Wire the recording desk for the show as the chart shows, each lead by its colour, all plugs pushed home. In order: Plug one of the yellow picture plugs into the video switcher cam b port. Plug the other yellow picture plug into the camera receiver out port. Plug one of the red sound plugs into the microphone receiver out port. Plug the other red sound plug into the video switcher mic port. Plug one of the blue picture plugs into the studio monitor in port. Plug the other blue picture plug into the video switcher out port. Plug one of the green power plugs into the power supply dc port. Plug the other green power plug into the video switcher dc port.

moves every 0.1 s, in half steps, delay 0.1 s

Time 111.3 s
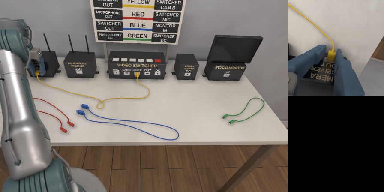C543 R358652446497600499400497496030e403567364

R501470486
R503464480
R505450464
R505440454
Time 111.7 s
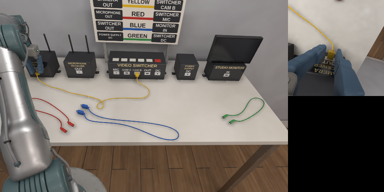C543 R358646443497600499400497496030e404563361

R503454464
hold
hold
hold
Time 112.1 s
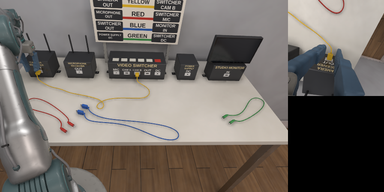C543 R358639437497600500400497496030e406556356

hold
B502494500
B506483500
B511471500
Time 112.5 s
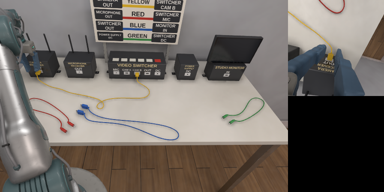C543 R360639438497600499400497496030e407556356

R507494498 B515460501
B518452501
B520445501
B522440500
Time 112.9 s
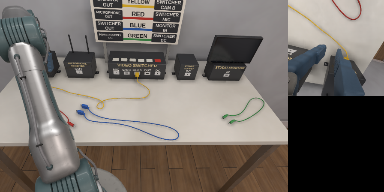C543 R379639438497600499400497496030e423556356

B523438500
B522439501
B521443501
B519449500
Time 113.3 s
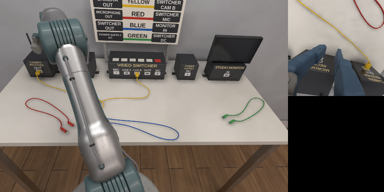C543 R406639439497600499400497496030e450556357

B516458500
B512468500
B507479500
hold
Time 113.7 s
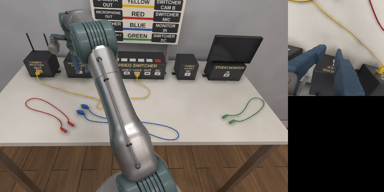C543 R422639439496600499400496496030e469556358

hold
hold
hold
hold
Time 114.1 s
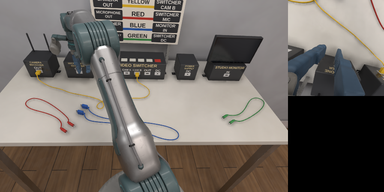C543 R424639439497600499400497496030e472556358

hold
hold
R501496488500496500500
R500496475500492500500
